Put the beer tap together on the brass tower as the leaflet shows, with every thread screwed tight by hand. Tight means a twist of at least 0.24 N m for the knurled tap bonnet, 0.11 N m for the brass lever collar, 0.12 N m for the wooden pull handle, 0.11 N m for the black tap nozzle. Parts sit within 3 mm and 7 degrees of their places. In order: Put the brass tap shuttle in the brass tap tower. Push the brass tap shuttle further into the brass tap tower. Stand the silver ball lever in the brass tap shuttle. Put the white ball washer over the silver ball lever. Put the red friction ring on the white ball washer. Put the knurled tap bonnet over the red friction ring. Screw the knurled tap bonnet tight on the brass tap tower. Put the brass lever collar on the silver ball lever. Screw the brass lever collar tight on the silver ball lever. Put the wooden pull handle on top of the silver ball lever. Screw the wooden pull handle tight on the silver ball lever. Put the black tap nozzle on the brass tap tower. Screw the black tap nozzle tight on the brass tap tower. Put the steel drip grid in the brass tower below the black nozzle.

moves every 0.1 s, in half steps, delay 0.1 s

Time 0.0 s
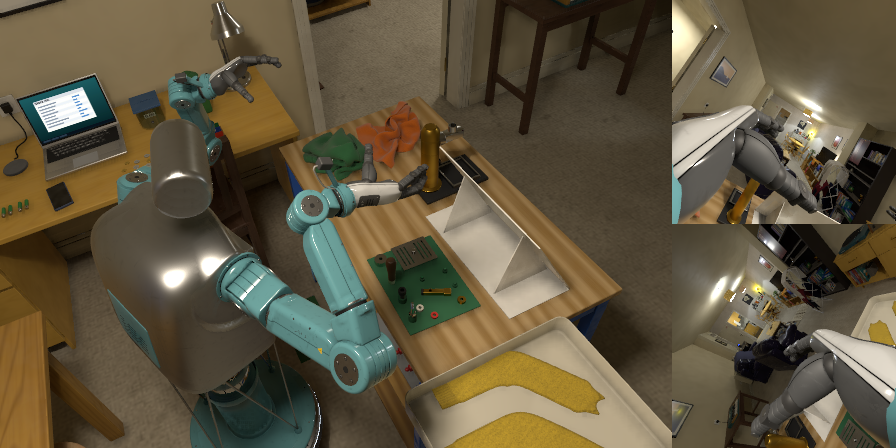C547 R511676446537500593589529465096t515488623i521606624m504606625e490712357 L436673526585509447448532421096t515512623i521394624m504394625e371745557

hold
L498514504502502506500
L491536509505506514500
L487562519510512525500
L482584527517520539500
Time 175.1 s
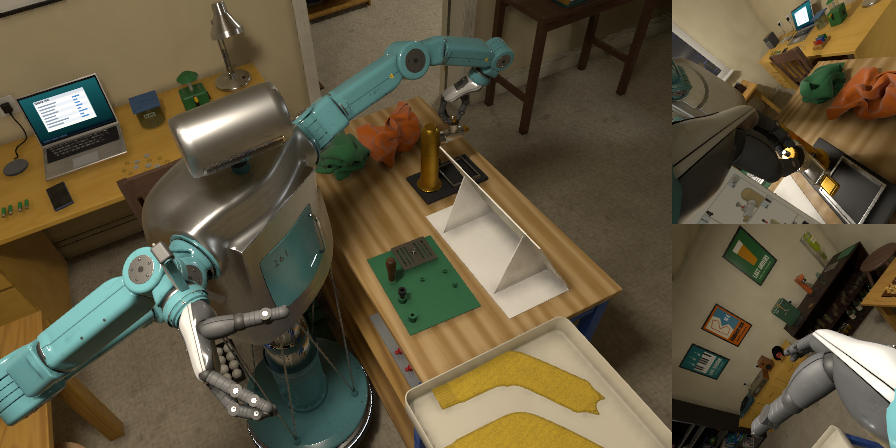C547 R466648324599500485486529405096t515488623i521606624m504606625e364675334 L560745567500600500600500504011t516467624i525440625m506441625e524677541

L500500500500608500500
L500500500500608500500
L500500500500608500500e456434501
L500500500500606500500
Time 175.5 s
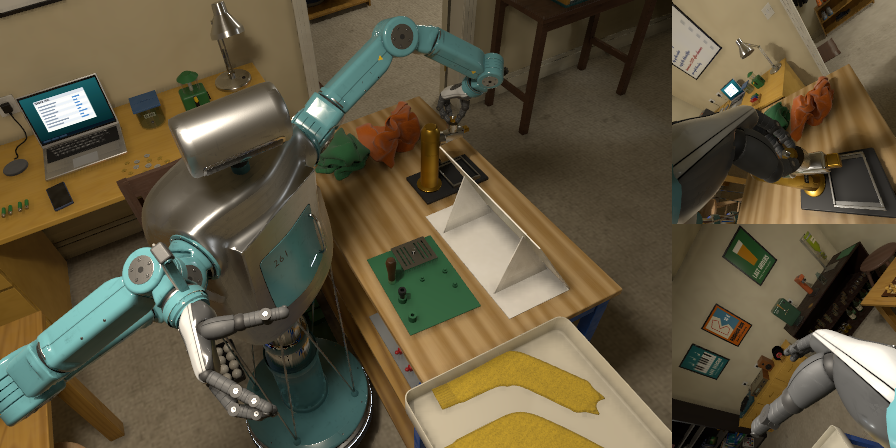C547 R466648324599500485486529405096t515488623i521606624m504606625e364675334 L560745567500600500573500431011t516467624i525440625m505441625e517661541

L500500500500606500500
L500500500500608500500
L500500500500608500500
L500500500500606500500
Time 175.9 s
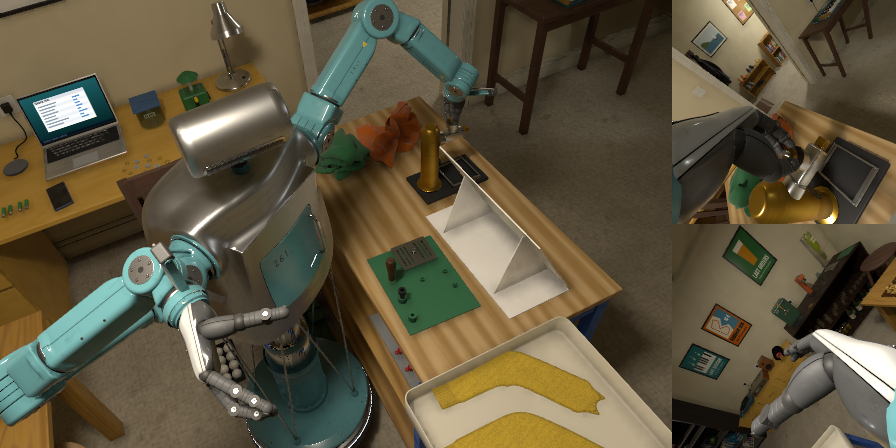C547 R466648325599500485486529405096t515488623i521606624m504606625e364675334 L560745567500600500502500400011t516467624i525440625m505441625e505649543

L500500500500592500500
L500500500500564500500
L500500498498536500500
hold
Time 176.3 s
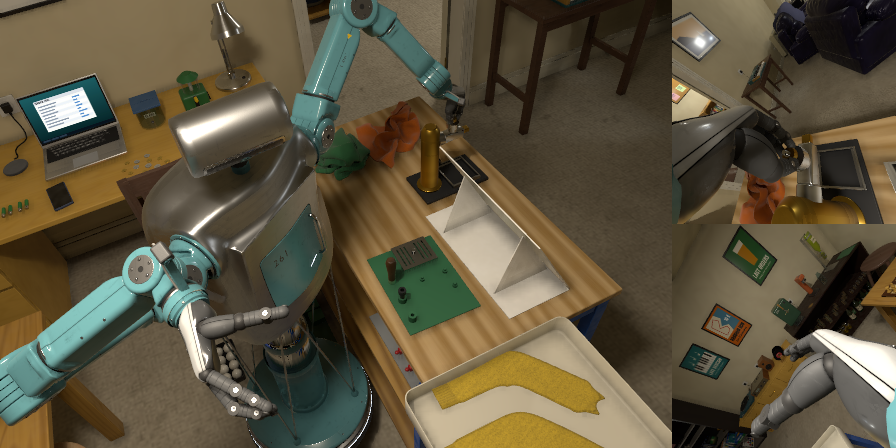C547 R466648325599500485486529405096t515488623i521606624m504606625e364675334 L560745567500600501441500420011t516466624i525440625m505441625e494645547

L500500498500504500500
hold
hold
Lt500486495i498509497m500507497
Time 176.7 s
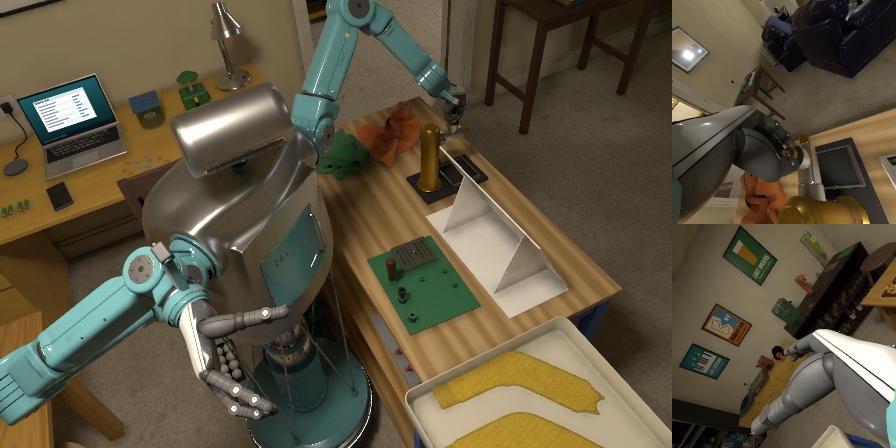C547 R466648325599500485486529405096t515488623i521606624m504606625e364675334 L560745567500600500435500424011t516466624i525440625m505441625e493645548

L502500498500496500500t500495499i499503499m500502499
L502500498500492500500t500501500i500499500m500499500
L502500498500486500500t500501500m500499500
L500500500500470500500t500502500i500498500m500498500
L502500500500448500500t500502500i500498500m500498500
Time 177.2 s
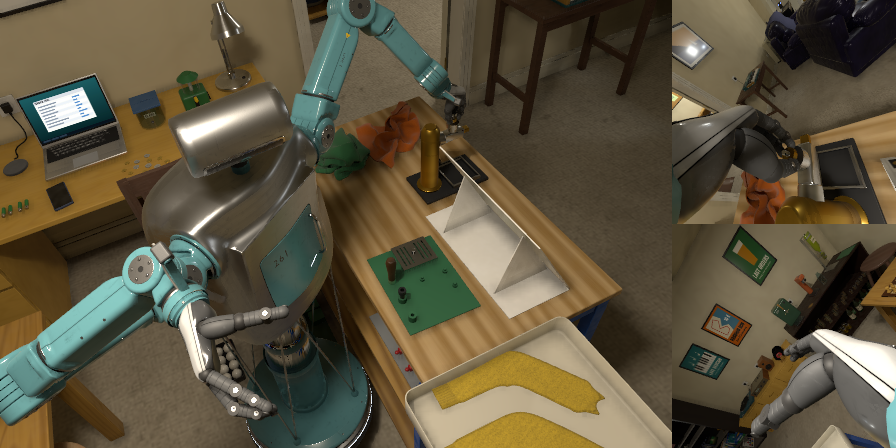C547 R466648325599500485486529405096t515488623i521606624m504606625e364675334 L560745567500600500439500421014t516468624i525438625m505439625e494645547

L502500500500418500500t500506500i500494500m500494500e550514478
L502500500500394500500t500509500i499492500m501491500
L502500500500382500500i499494500m501493500
L500502500500380500500t500504500
